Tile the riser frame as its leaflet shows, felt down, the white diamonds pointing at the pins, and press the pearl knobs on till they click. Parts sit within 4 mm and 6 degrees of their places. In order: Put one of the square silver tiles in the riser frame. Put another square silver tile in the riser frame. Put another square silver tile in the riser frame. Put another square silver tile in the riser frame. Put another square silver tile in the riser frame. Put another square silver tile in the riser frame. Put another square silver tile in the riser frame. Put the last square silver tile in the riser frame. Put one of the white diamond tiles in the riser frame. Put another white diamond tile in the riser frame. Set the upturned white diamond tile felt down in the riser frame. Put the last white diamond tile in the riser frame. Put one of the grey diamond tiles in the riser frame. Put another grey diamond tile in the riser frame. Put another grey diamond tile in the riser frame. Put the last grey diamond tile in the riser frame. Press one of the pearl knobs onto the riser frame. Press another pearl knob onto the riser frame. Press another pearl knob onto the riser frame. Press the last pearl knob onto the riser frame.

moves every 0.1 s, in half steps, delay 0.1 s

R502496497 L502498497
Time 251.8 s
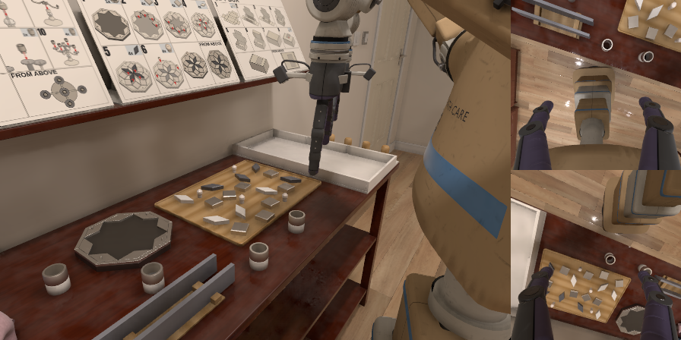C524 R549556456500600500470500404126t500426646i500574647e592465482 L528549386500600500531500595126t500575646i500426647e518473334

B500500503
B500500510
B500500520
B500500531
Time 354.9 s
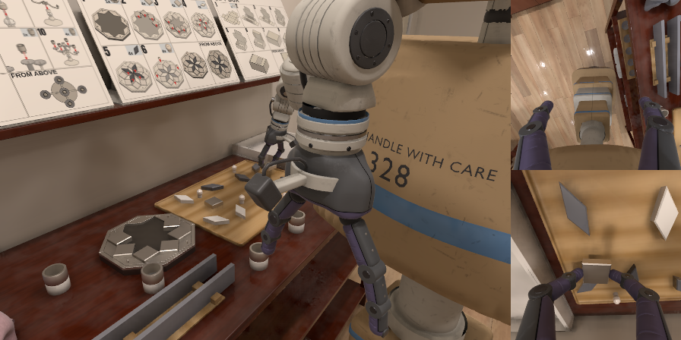C524 R510612524481597518431500428036t500473646i500527646e539500477 L516560320500600500436500577126t500575646i500426647e554484284

R441480434500496500500e458460492
R437486429500496500500e440460491
R436488427499496502500e432464491
R434488426499496502500
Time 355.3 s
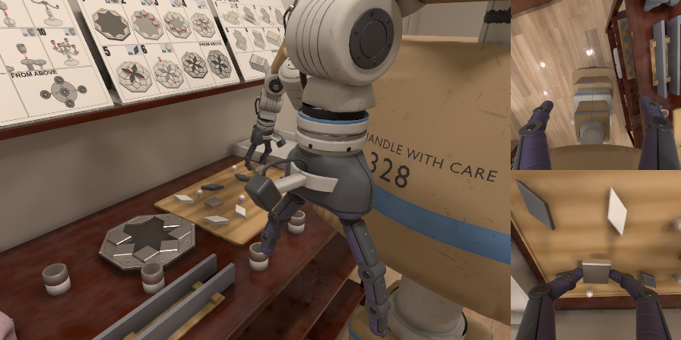C524 R497609510481597518433500426036t500473646i500527646e528491475 L516560320500600500436500577126t500575646i500426647e554484284

R434490426499496502500
R435492428500496500500
R433494427500496500500
R432496429499496502500
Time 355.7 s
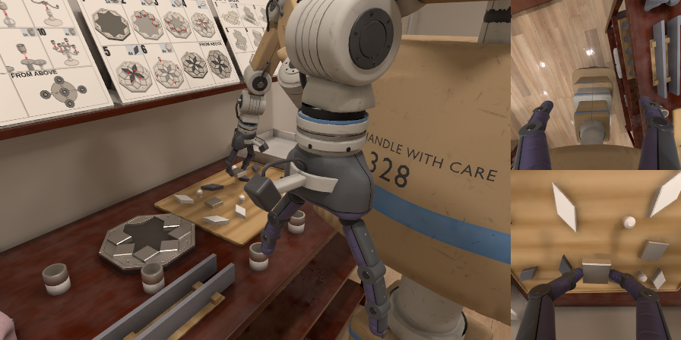C524 R483608495481597518435501424036t500473646i500527646e519488474 L516560320500600500436500577126t500575646i500426647e554484284

R430498428499496502500
R432496429499496502500
R434494430500496500500
R436496431500496500500
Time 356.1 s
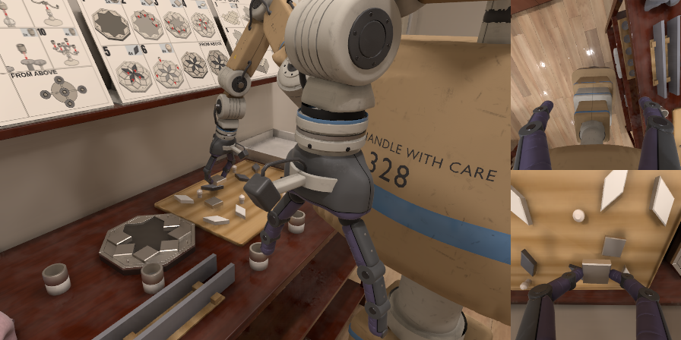C524 R468607480480596517437500422036t500473646i500527646e508488472 L516560320500600500436500577126t500575646i500426647e554484284

R435500428499496502500
R436502427499496502500
R435502424
R435500428500496500500
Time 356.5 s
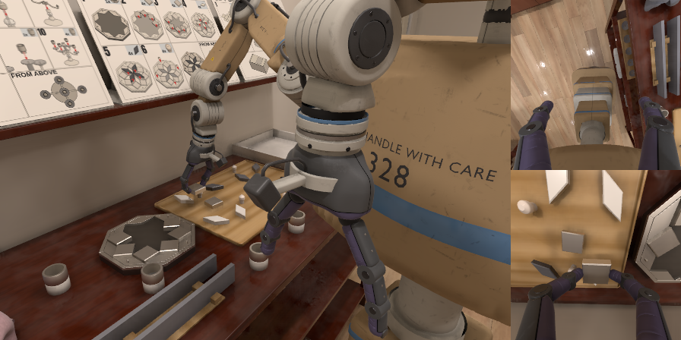C524 R456608467479597516439500421036t500473646i500527646e499492471 L516560320500600500436500577126t500575646i500426647e554484284

R433500427
R437502429500496500500
R438504430
R443508438499496502500
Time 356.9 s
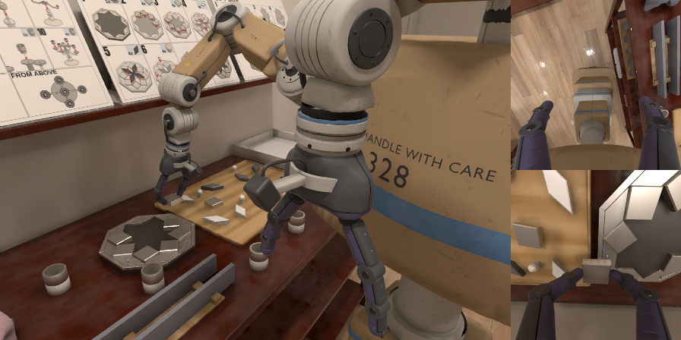C524 R440609450479597515441500419036t500473646i500527646e485503468 L516560320500600500436500577126t500575646i500426647e555484284

R453514448501496503500
R468516463
R481516477500498500500
R491516488
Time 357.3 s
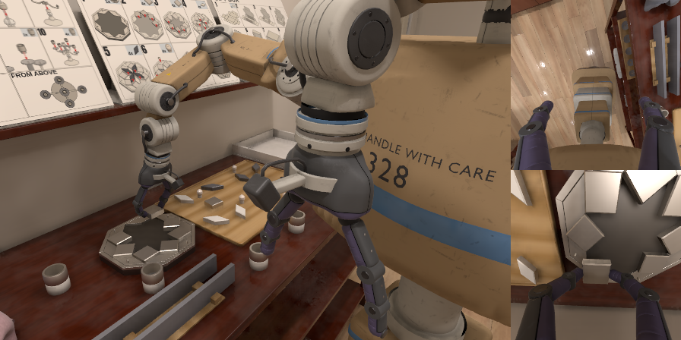C524 R432613443478597515442500418036t500473646i500527646e479512465 L516560320500600500436500577126t500575646i500426647e555484284

R500518496
R503516499
R503510499
R503504499
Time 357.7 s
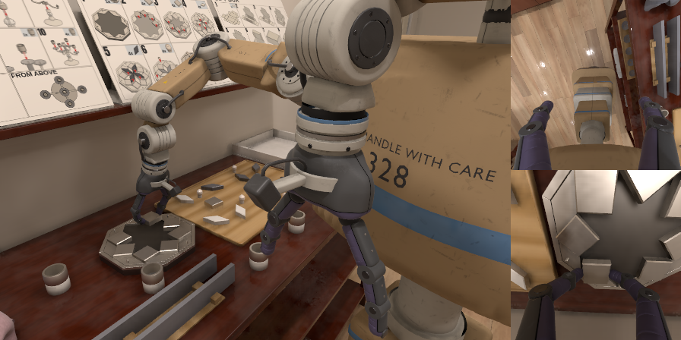C524 R431617442479597515443500418036t500473646i500527646e477516464 L516560320500600500436500577126t500575646i500426647e555484284

hold
hold
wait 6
R503498502
hold
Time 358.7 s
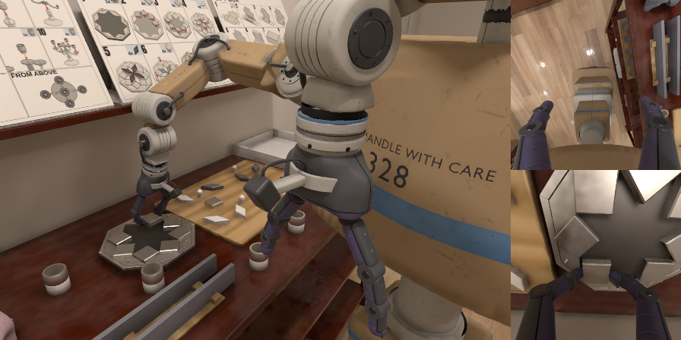C524 R431618442479597514443500418036t500473646i500527646e477516464 L516560320500600500436500577126t500575646i500426647e555484284

R505500503
R505500503
R505498503
R504496505
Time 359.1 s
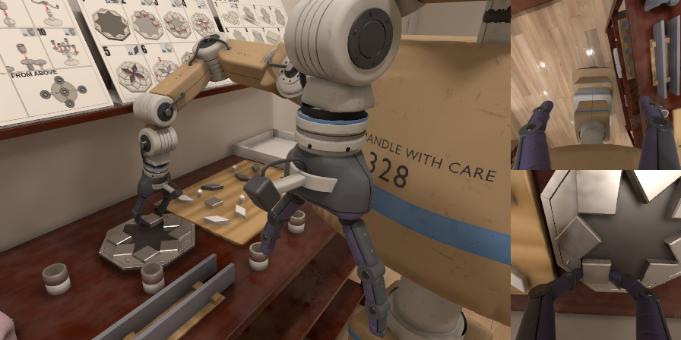C524 R432618442479597514443500418036t500473646i500527646e477516464 L516560320500600500436500577126t500575646i500426647e555484284

R504496505
hold
hold
hold
hold
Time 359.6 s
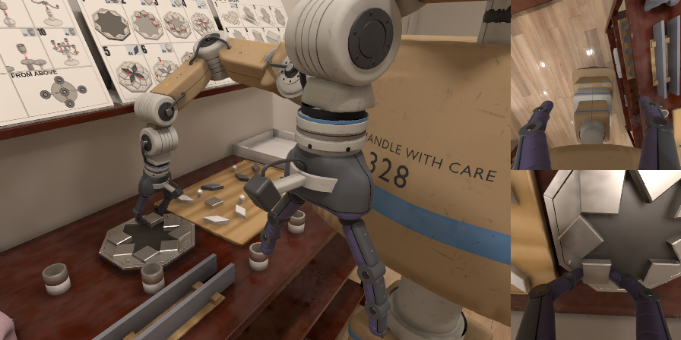C524 R432618443479597514443500418036t500474646i500527646e477516464 L516560320500600500436500577126t500575646i500426647e554484284

hold
R504498500
hold
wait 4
R503498499
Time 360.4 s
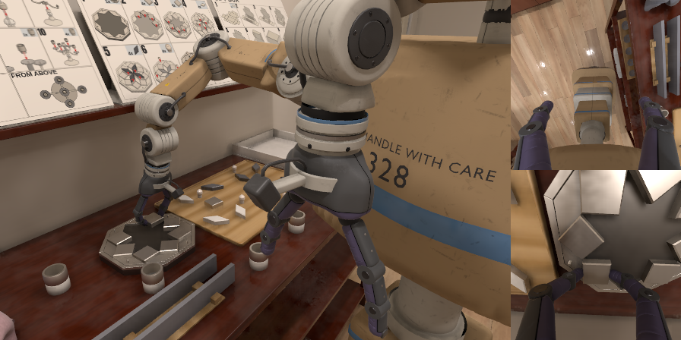C524 R432619443479597514443500418036t500474646i500527646e477516464 L516560320500600500436500577126t500575646i500426647e555484284

hold
hold
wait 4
R502496497
hold
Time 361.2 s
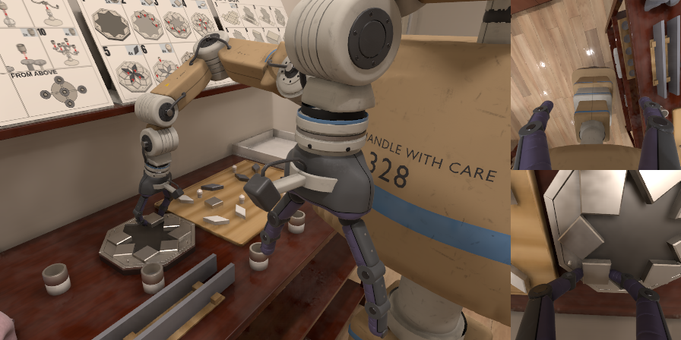C524 R432619443479597515443500418036t500474646i500527646e477516464 L516560320500600500436500577126t500575646i500426647e554484284

hold
hold
R504498500
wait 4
R502498501
R501496503
